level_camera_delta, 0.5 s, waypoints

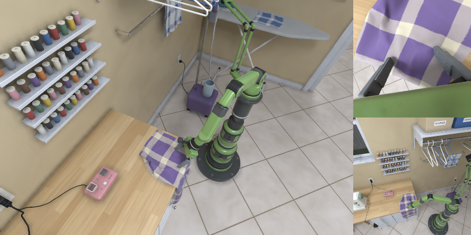R 77 1088 576, -52 85 -8, -14 0 99, 104. Camera 1866, 5 78 62, 100 -6 0

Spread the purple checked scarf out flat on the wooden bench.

R510503520500500499501
